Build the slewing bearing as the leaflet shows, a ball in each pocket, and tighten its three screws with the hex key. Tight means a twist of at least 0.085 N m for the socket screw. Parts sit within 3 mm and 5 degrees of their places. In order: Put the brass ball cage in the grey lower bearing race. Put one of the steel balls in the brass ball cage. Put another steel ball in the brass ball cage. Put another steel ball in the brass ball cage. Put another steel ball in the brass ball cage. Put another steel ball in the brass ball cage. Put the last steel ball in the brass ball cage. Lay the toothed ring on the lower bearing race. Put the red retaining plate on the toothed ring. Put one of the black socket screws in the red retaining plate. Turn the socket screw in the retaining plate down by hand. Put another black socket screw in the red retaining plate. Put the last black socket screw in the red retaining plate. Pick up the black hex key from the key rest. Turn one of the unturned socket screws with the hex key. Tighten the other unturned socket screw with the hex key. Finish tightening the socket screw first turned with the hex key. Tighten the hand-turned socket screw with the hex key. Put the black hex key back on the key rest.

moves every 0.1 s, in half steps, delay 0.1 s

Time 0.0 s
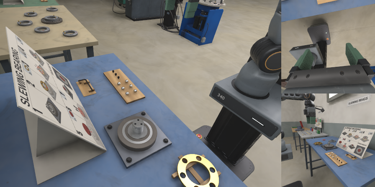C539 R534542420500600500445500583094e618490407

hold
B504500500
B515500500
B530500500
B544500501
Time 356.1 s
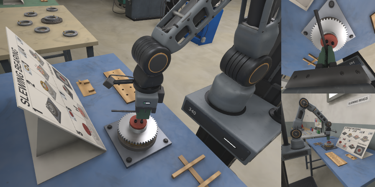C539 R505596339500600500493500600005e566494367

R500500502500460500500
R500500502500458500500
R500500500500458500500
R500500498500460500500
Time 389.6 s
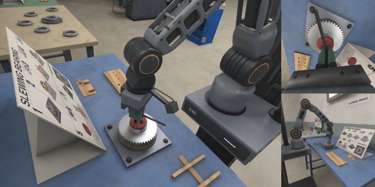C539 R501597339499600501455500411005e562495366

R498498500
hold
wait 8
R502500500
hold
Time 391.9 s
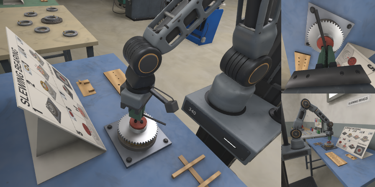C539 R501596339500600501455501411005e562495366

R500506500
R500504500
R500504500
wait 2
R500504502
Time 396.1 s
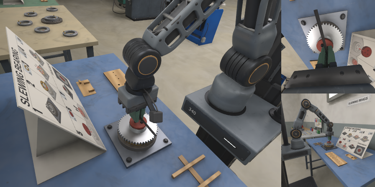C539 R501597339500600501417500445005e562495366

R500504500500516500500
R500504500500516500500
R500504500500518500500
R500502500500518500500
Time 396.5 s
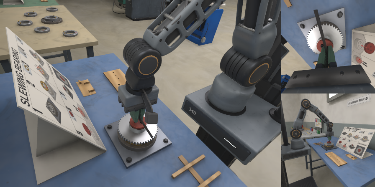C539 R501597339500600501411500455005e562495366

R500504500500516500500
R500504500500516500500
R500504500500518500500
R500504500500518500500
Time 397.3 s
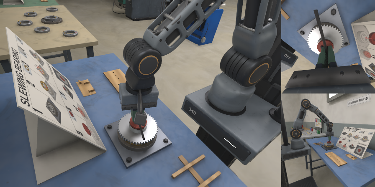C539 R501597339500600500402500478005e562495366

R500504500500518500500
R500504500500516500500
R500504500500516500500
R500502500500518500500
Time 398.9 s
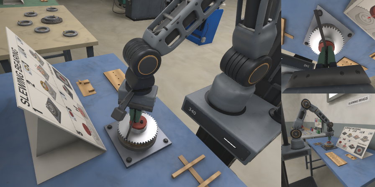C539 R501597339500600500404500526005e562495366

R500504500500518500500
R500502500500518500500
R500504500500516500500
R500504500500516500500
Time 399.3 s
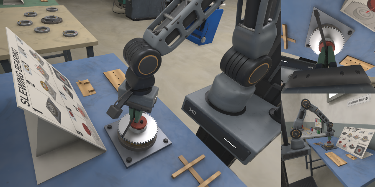C539 R501597339500600500408500538005e562495366

R500504500500518500500
R500504500500518500500
R500502500500516500500
R500504500500516500500
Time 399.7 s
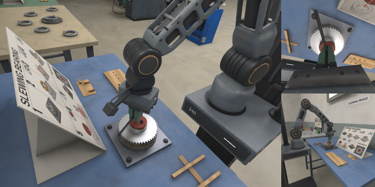C539 R501597339500600500413500549005e562495366

R500504500500518500500
R500504500500518500500
R500502500500516500500
R500504500500516500500
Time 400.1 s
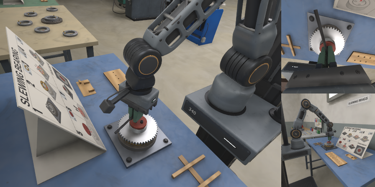C539 R501597339500600500420500559005e562495366

R500504500500518500500
R500504500500518500500
R500502500500516500500
R500504500500516500500
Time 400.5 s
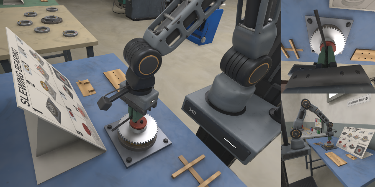C539 R501597339500600500427500569005e562495366

R500504500500518500500
R500504500500518500500
R500502500500516500500
R500502500500516500500
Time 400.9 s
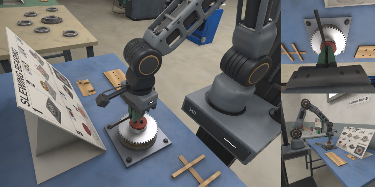C539 R501597339500600500436500577005e562495366

R500504500500518500500
R500504500500518500500
R500504500500516500500
R500504500500516500500
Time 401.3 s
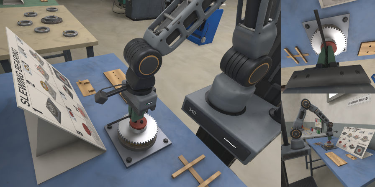C539 R501597339499600500446500584005e562495366

R500502500500518500500
R500504500500518500500
R500504500500516500500
R500502500500516500500
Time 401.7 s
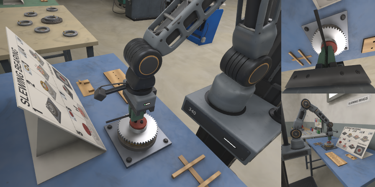C539 R501597339499600500457499590005e562495366

R500504500500516498500
R500504500500518500500
R500504500500518500500
R500502500500516500500
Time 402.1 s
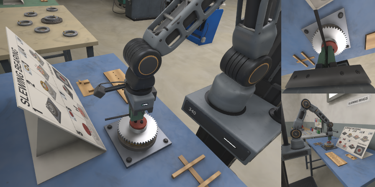C539 R501597339500600500468500595005e562495366

R500504500498516500500
R500504500498518500500
R500502500500518500500
R500504500500518500500
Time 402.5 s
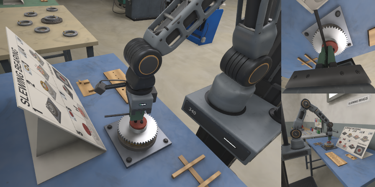C539 R501597339499600500480500598005e562495366

R500504500500516500500
R500502500500516500500
R500504500500518500500
R500504500500518500500
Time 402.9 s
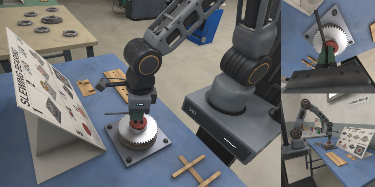C539 R501597339499600500492500600005e562495366

R500502500500516500500
R500504500500516498500
R500504500500518500500
R500502500500518500500
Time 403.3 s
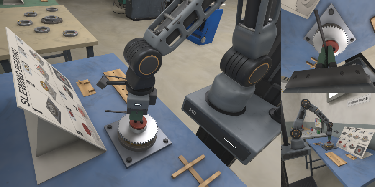C539 R501597339500600500504500600005e562495366

R500502500500516500500
R500504500500516500500
R500504500500518500500
R500500500500518500500
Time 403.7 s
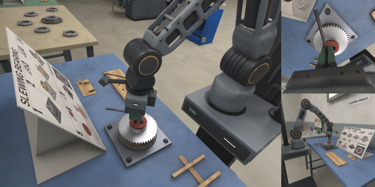C539 R501598339499600500516500599005e562495366

R500498500500492500500
hold
hold
hold
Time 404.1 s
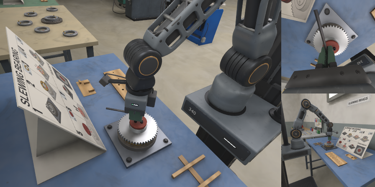C539 R501598339499600500516500599005e562495366

hold
R500502500
hold
R500504500
R500506500
hold
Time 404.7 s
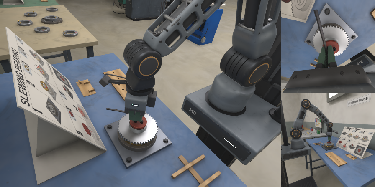C539 R501598339499600500516500599005e562495366

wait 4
R500504500
hold
hold
R500506500
hold
R500508500
hold
R500508500500510500500
R500508500500524500500
R502508500500534500500
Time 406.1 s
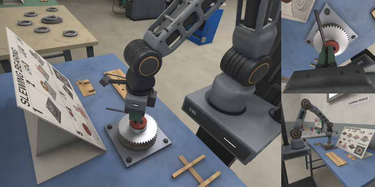C539 R501598339499600500519500598005e562495366

R502508500500538500500
R500508500500538498500
R500508500500538498500
R502508500500540500500
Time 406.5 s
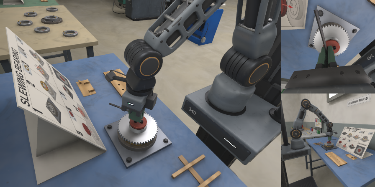C539 R501598339499600500543500590005e562495366

R502508500500540500500
R502508500500540500500
R500508500500538498500
R500508500500538498500
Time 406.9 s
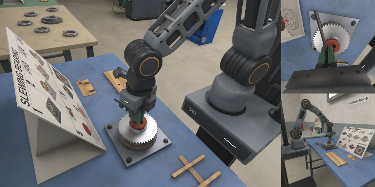C539 R501598339499600500566501575005e562495366

R500508500500540500500
R500508500500540500500
R500508500500538500500
R500508502500538500500
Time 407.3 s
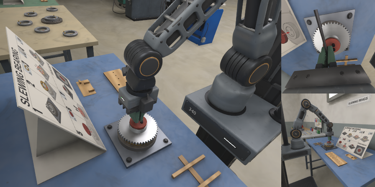C539 R501598339499600500584501554005e561495366

R500508502500540500500
R502508500500540500500
R502508500500538500500
R502508500500538500500
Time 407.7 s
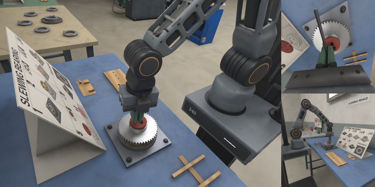C539 R501598339499600500596501528005e562495366

R500508500500540498500
R500508502500540498500
R502508502500538500500
R500508502500538500500
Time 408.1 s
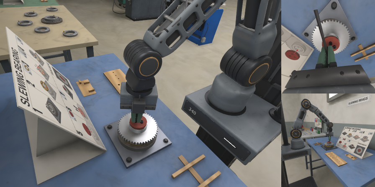C539 R501598339499600500600501501005e561495366

R502508500500540500500
R502508500500540498500
R502508500500538500500
R500508500500538498500
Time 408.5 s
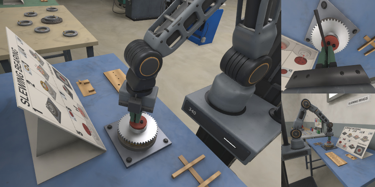C539 R501598339499600500596501473005e562495366

R502508500500540500500
R500504502500530500500
R500498502500510500500
R500498502500496498500
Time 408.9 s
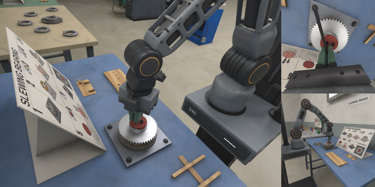C539 R501598339499600500586501450005e562495366

R500498502500490500500
R500498500502492500500
R500494500
R500492500
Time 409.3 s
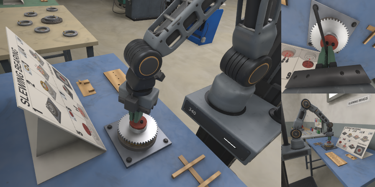C539 R501598339499600500589501454005e562495366

R500492500
R500496500
hold
hold
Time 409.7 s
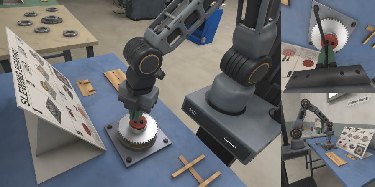C539 R501597339499600501589501454005e562495366

hold
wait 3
R500500500500480500500
R500500500500444500500
R500500500500416500500
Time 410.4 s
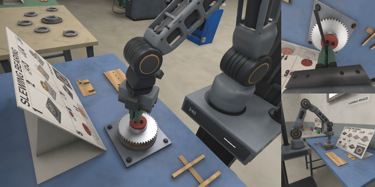C539 R501597339499600501593501463005e562495366

R500500500500406500500
R498500500500406498500
R498498500500406498500
R500500500500408500500
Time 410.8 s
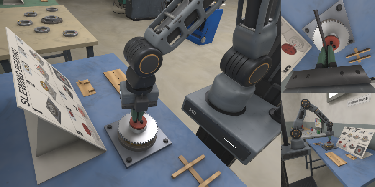C539 R501597339500600500596500529005e562495366

R500500500500406500500
R500500500500406500500
R500500500500406500500
R502500500500406500500
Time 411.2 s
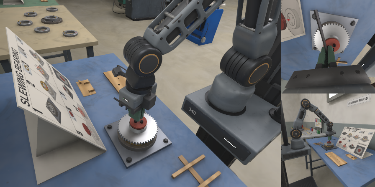C539 R501597339499600500556500583005e562495366

R500500500500406500500
R500500500500406500500
R500500502500406500500
R500500502500406500500
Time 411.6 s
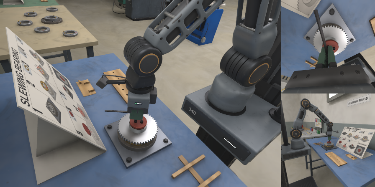C539 R501597339499600499491500600005e562495366

R500500500502406500500
R500500500502406500500
R500500500500406500500
R500500500500406500500
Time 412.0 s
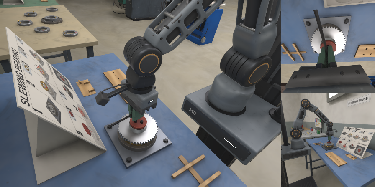C539 R501597339500600500430500572005e562495366

R500500500500406500500
R500500500500406500500
R500500500500406500500
R500500500500406500500
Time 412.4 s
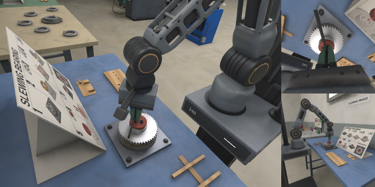C539 R501597339500600500401500512005e562495366

R500498500502406500500
R500498500502406500500
R500500500500406500500
R500500500500406500500
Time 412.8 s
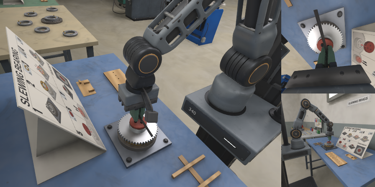C539 R501596339500600501416500446005e562495366

R500500500500406500500
R500500500500426500500
R500500500500464500500
R500500500500490500500
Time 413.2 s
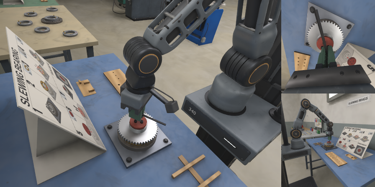C539 R501597339500600500459500409005e562495366

hold
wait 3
R500502500
R500504500
R500506500
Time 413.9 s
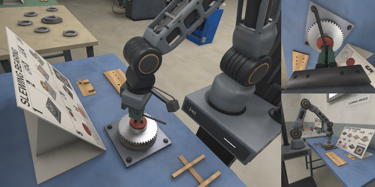C539 R501597339500600500460500408005e562495366

R500506500
R500506500
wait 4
R500504500
hold
R500500500
hold
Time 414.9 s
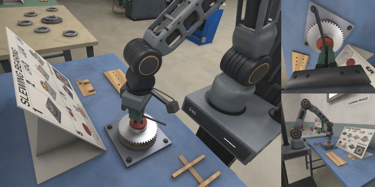C539 R501597339500600500460500408005e562495366

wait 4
R500502500
R500504500
hold
R500504500500504500500
R500504500500510500500
R500504500500516500500
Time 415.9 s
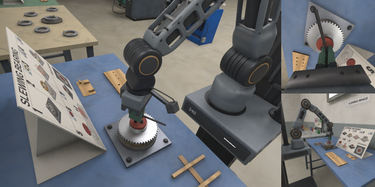C539 R501597339500600500458500409005e562495366

R500504500500516500500
R500504500500516500500
R500504500500518500500
R500504500500518500500
